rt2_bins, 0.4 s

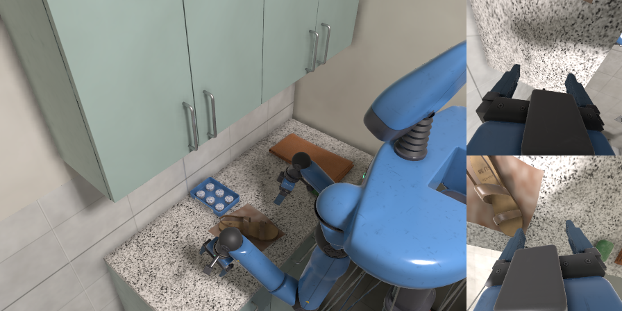R 494 -120 1037, 31 11 -94, 39 -92 2, 84. L 457 323 1068, 40 2 -92, -92 0 -40, 94. Camera -166 848 2271, 52 -54 -66, -74 -68 -3

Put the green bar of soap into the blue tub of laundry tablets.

0 107 55 119 136 113 96 26 128 128 128 128 128 128 0
